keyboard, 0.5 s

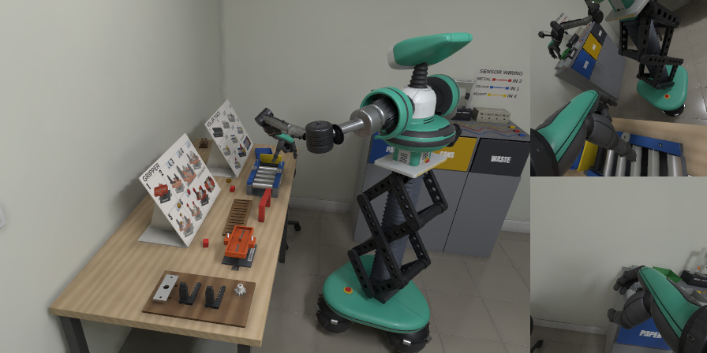R 633 640 2082, -35 79 50, 35 -38 86, 36, tips 15 21 124, 24 73 125, 6 73 125, -10 40 66, -21 39 60. L 109 692 1495, -1 100 -1, -91 -2 -42, 65, tips 14 8 124, 15 -100 125, 6 -44 75, -10 -40 66, -21 -39 60. Base. Camera 1686, 1 47 88, 100 -3 0

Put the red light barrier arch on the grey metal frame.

L> a16 r4 s33 k3 q28 j6 x25 thumb 1 -10 0 index 0 18 0
